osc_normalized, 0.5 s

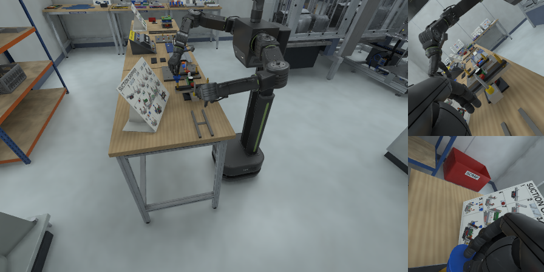R 543 48 1084, 0 0 -100, 65 76 0, 1, tips 12 33 104, 20 46 105, 5 46 105, -8 34 55, -18 33 49. L 445 355 1070, 0 -34 -94, -1 94 -34, 52, tips 13 -7 105, 20 -71 106, 6 -72 105, -9 -34 55, -18 -33 50. Base. Camera 655 1177 1595, -19 -71 -67, -97 23 2

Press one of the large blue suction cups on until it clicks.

[-0.001, 0.000, -0.030, 0.000, 0.000, 0.000, 0.96, 0.000, 0.000, 0.000, 0.000, 0.000, 0.000, 0.000, 0.000, 0.000, 0.000, 0.000, 0.000, 0.000, 0.000, 0.000, 0.000, 0.000, 0.000, 0.000, 0.000, 0.000, -0.29, 0.000, 0.000, 0.000, 0.000, 0.000, 0.000, 0.000, 0.000, 0.000, 0.000, 0.000, 0.000, 0.000, 0.000, 0.000, 0.000, 0.000, 0.000]
